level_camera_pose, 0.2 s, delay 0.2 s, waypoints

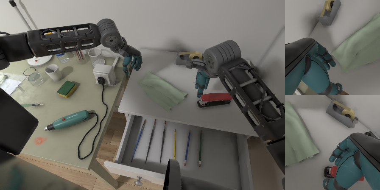R 195 539 413, -7 96 -26, 21 27 94, 40, tips 15 19 124, 21 75 125, 4 74 125, -12 75 121. L -79 547 545, -15 98 -14, -73 -20 -65, 41, tips 15 -20 124, 21 -76 126, 4 -76 126, -13 -75 122. Base. Camera 1523, -4 80 59, 100 5 0
R549635353493596474521527594040t500500500i500500500m500500500r500500500 L480637386485598486427480435041t500500500i500500500m500500500r500500500 B500500500

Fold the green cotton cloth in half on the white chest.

R534643356496598483522518596033t501508499i500496499m500499500r500499500 L491644383489599492417486447037t500499500i500503500m500503500r500501500 B499500500
